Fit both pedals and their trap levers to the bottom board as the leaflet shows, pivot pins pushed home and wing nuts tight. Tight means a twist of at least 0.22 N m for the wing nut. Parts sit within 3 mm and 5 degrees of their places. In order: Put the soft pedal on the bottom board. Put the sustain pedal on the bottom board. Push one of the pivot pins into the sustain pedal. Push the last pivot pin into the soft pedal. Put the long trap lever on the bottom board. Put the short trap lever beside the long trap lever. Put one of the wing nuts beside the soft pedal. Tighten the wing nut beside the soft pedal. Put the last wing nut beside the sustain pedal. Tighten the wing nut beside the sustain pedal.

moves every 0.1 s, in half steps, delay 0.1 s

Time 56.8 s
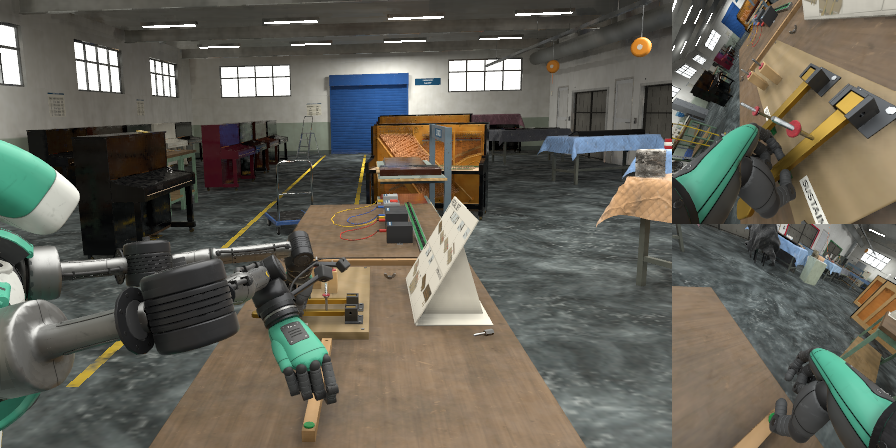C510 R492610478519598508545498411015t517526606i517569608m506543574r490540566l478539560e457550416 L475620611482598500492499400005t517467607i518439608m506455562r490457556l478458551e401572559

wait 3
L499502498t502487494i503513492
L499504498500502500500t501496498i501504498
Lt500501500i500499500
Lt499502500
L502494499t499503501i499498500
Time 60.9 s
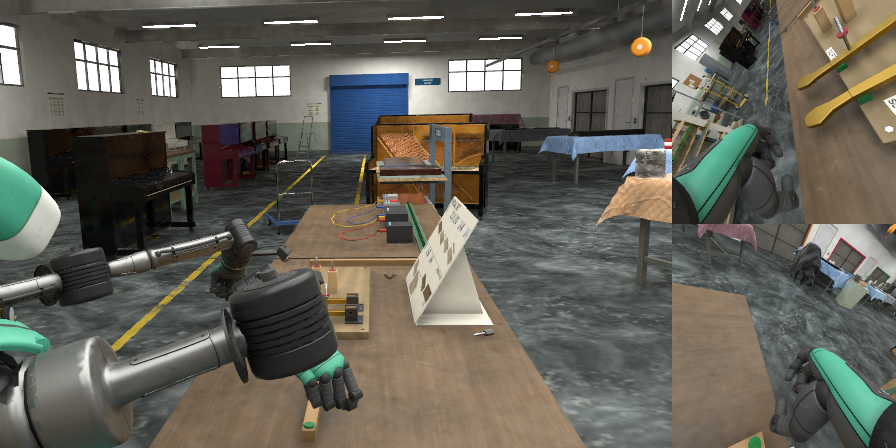C510 R497610471515598514572499431015t517526606i517569608m506543574r490540566l478539560e485550402 L436609591483598495525499403016t517475606i517432607m506456574r490460566l478461560e384567517

hold
B500497502
B500494504
B499490507
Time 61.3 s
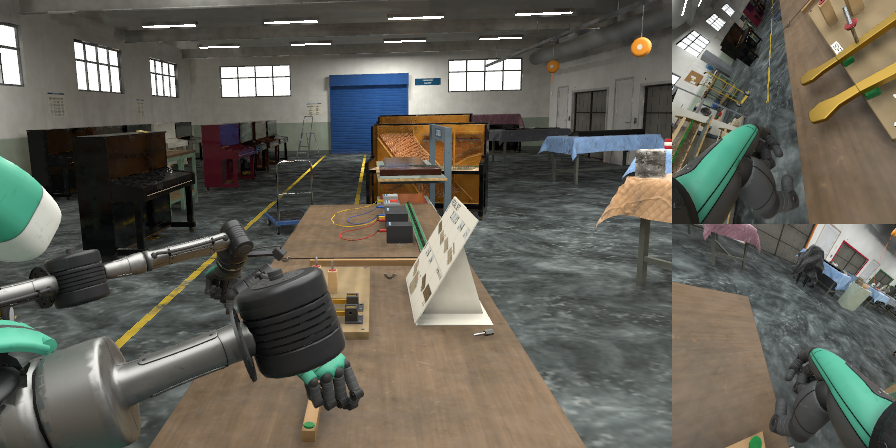C510 R498610472515598514574498433015t517526606i517569608m506543574r490540566l478539560e487550401 L433610590484598494528498404016t517475606i517432607m506456574r490460566l478461560e383567514

B499486510
B500482513
B500479516
B499476518
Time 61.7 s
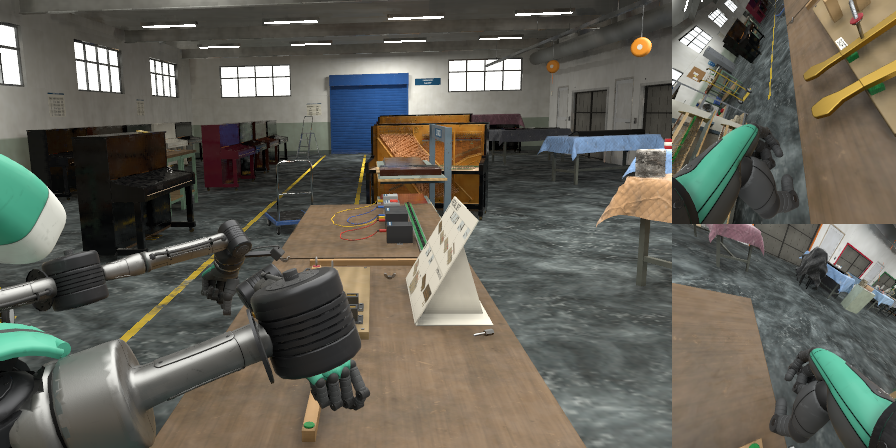C510 R500609471515598515576498435015t517526606i517569608m506543574r490540566l478539560e491549401 L432609587484598493531499405016t517475606i517432607m506456574r490460566l478461560e384567510

B499472521
B499468523
B499464526
B500461528
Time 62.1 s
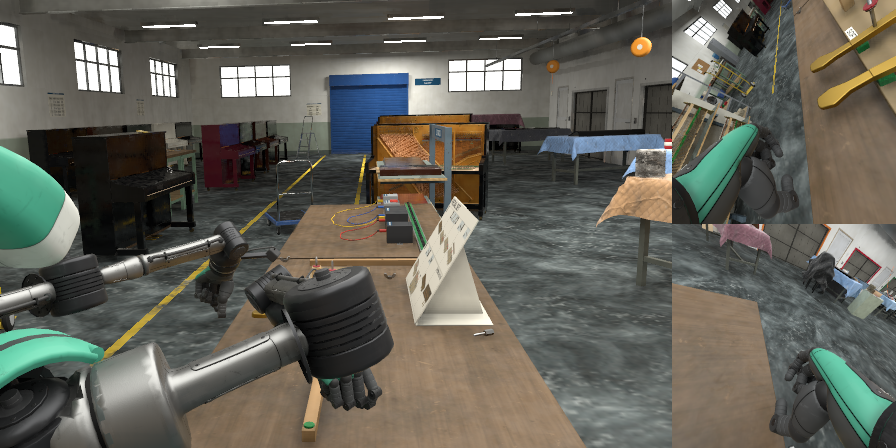C510 R504610471514598515580498440015t517526606i517569608m506543574r490540566l478539560e499549400 L429610583484598492537499407016t517475606i517432607m506456574r490460566l478461560e386567503

B500458531
B499455533
B499452535
B500449537
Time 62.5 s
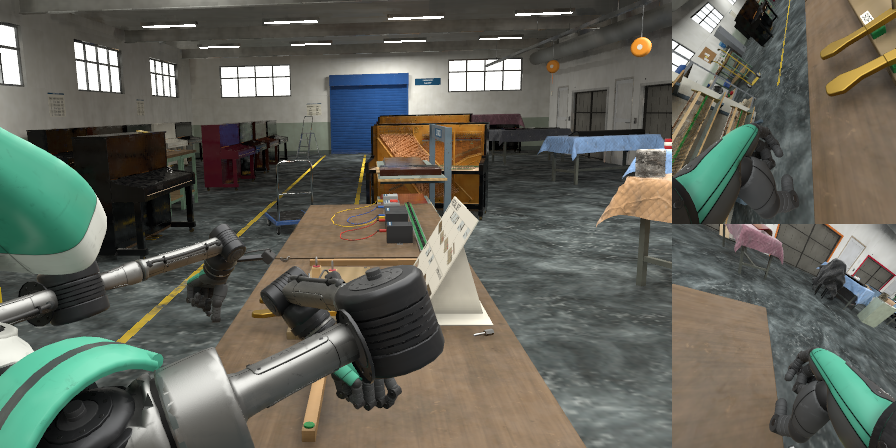C510 R510610471512598516584498446015t517526606i517569608m506543574r490540566l478539560e512550400 L427610577485598491544499410016t517475606i517432607m506456574r490460566l478461560e390567493

B500447539
B500444541
B500442543
B500439545
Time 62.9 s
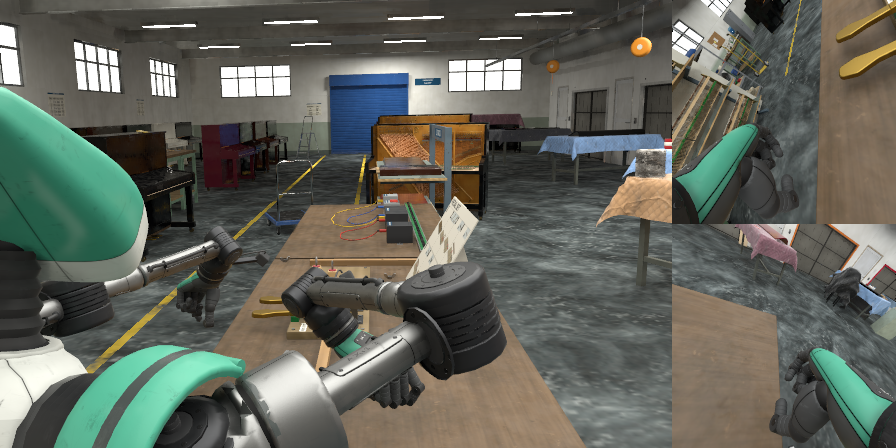C510 R520610472510598518591498458015t517526606i517569608m506543574r490540566l478539560e528550402 L423610566486598489555499417016t517475606i517432607m506456574r490460566l478461560e397567480

B499437546
B500435547
B500434548
B500432550
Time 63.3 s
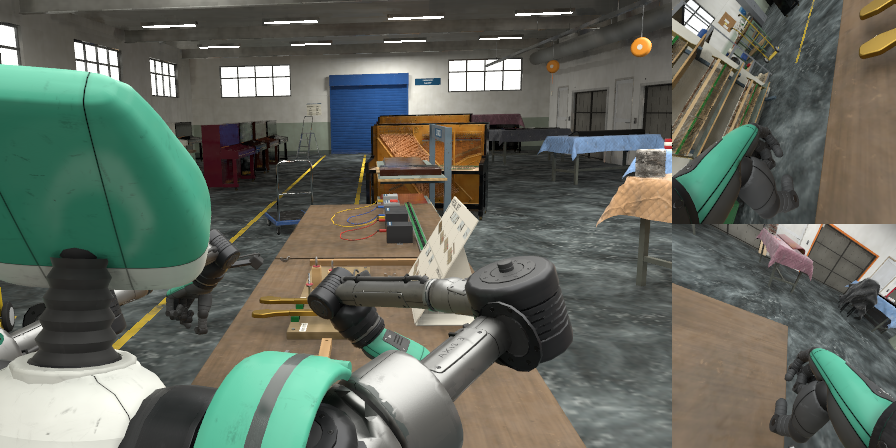C510 R529609475508598519595498470015t517526606i517569608m506543574r490540566l478539560e547550406 L421609555488598488566499425016t517475606i517432607m506456574r490460566l478461560e406567466

B500430551
B501429552
B500429552
B500428553
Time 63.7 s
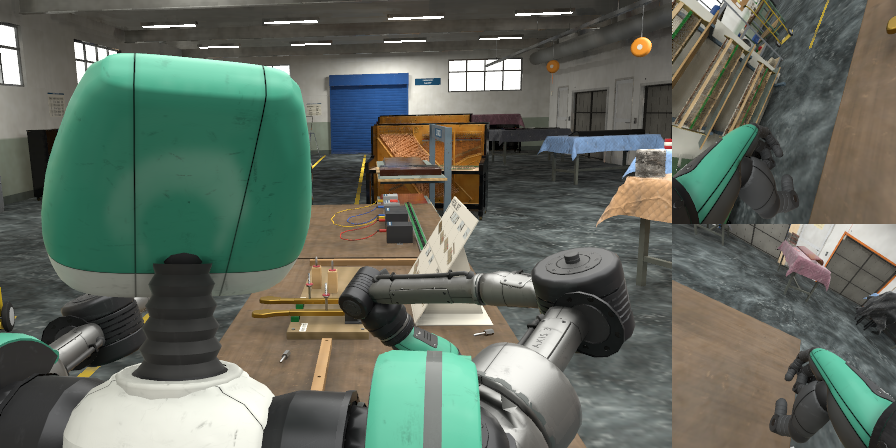C510 R539610479505598520599498485015t517526606i517569608m506543574r490540566l478539560e567549414 L420609542490598486576499435016t517475606i517432607m506456574r490460566l478461560e419567453

B500427554
B501426554
B501426554
B501427554
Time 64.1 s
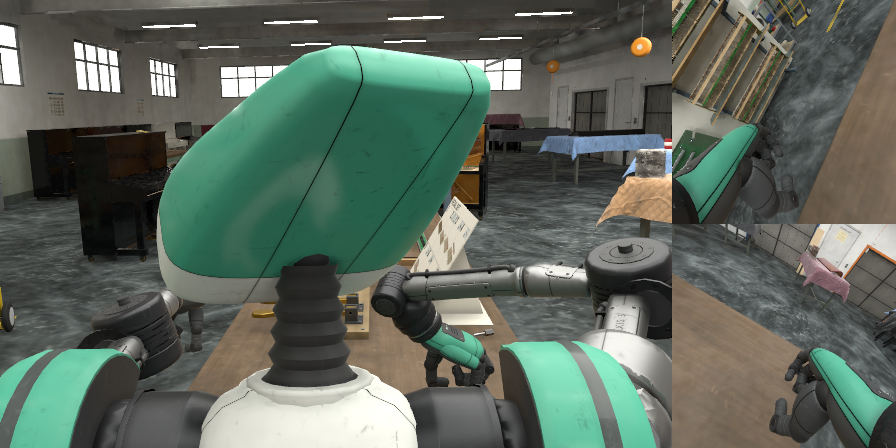C510 R549609485502598521600498500015t517526606i517569608m506543574r490540566l478539560e586549425 L422609529492598484585499448016t517475606i517432607m506456574r490460566l478461560e434567440

B500427554
B500427553
B500427553
B501429552
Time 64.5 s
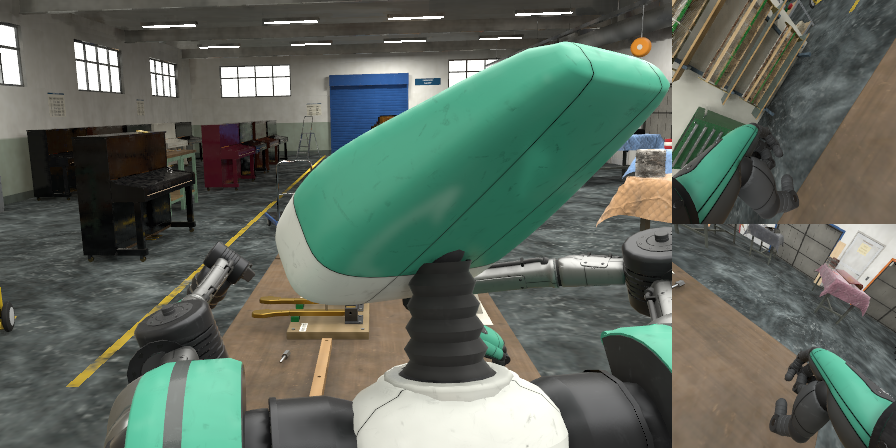C510 R558610493498598521599498516015t517526606i517569608m506543574r490540566l478539560e604550439 L425609516495598483593499462016t517475606i517432607m506456574r490460566l478461560e451567430

B500430552
B500431551
B500432550
B500433548
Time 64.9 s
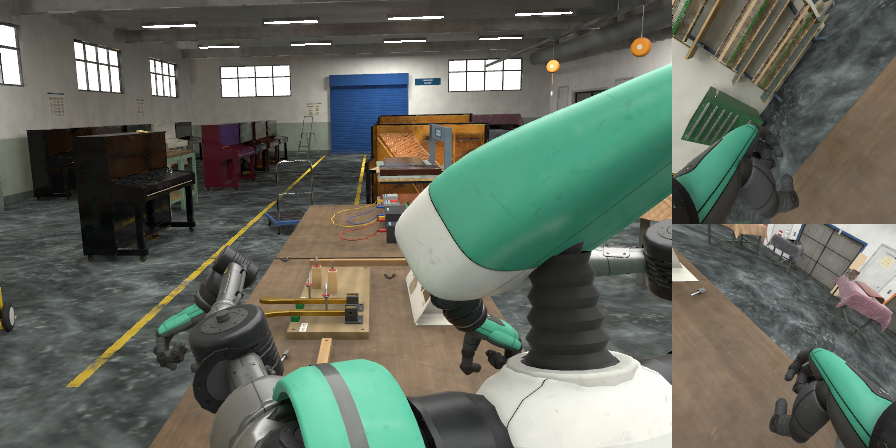C510 R564610501495598520595498531015t517526606i517569608m506543574r490540566l478539560e618550455 L430610504497598483597499476016t517475606i517432607m506456574r490460566l478461560e468567423

B500435547
B500437546
B500439545
B500441543
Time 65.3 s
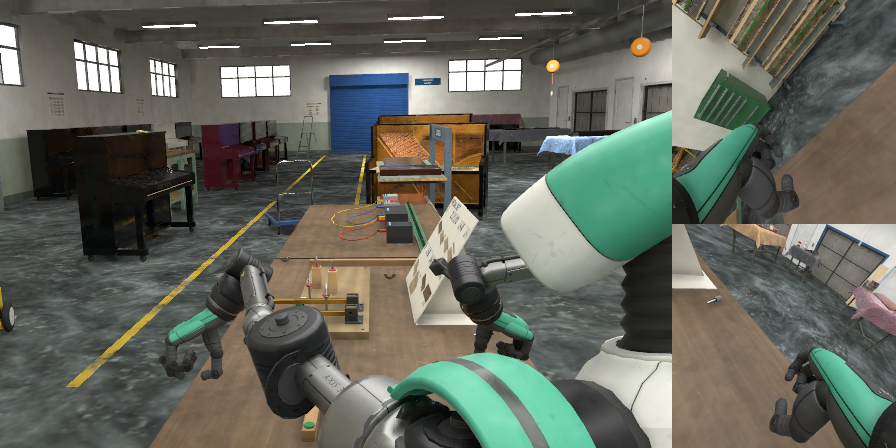C510 R570610509493598519591498542015t517526606i517569608m506543574r490540566l478539560e630549472 L436609496499598483599499488016t517475606i517432607m506456574r490460566l478461560e486567420

B500444541
B500447539
B499449537
B499452535
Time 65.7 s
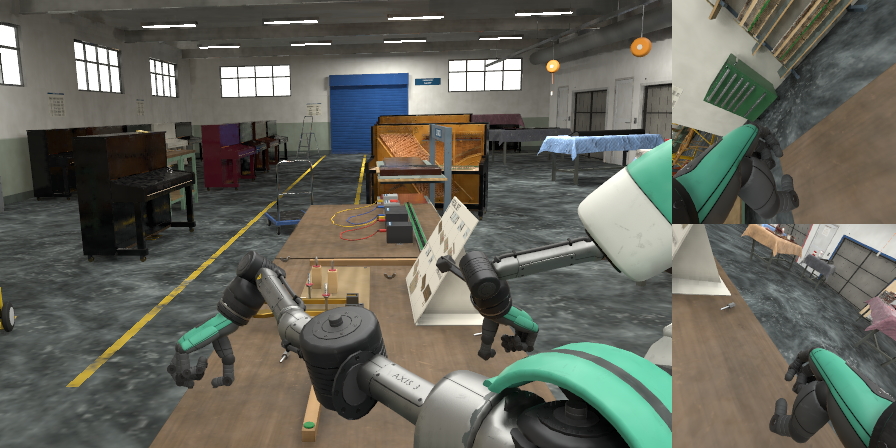C510 R573610517491598518585498552015t517526606i517569608m506543574r490540566l478539560e638550487 L442609488501598483600499500016t517475606i517432607m506456574r490460566l478461560e501567418

B499455533
B500458531
B500461529
B499464526
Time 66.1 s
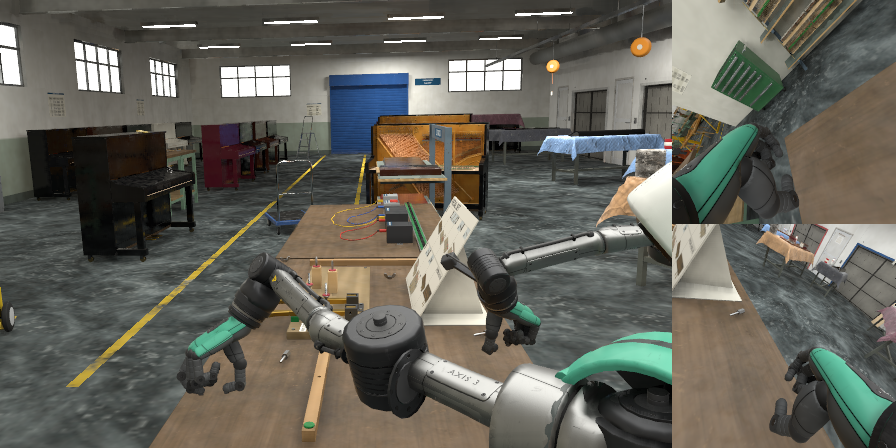C510 R576610524489598517579498561015t517526606i517569608m506543574r490540566l478539560e643549500 L448609481503598483599499511016t517475606i517432607m506456574r490460566l478461560e513567418

B499468523
B499472521
B500475518
B499478516
